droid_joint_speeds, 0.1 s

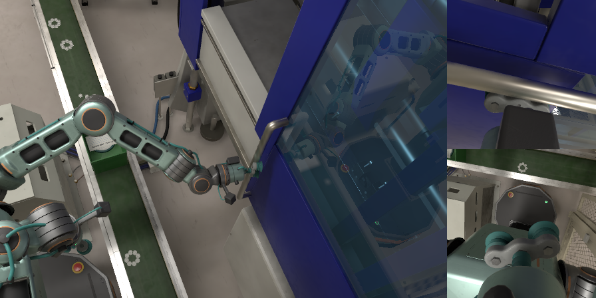R joints 165 18 88 104 77 -68 165, 277 -37 786, 10 14 -99, 42 -90 -9, 40. L joints 115 9 47 77 9 47 51, 808 42 600, 99 -16 0, 0 0 100, 40. Torso joints 514. Camera 355 -349 1723, 29 38 -88, 91 -39 13

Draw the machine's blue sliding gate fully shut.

[0.00, 0.01, 0.01, 0.01, 0.00, 0.00, 0.00, 0.00, 0.14, 0.39, -0.25, 0.26, -0.20, 0.01, -0.08, 0.00, 0.000]
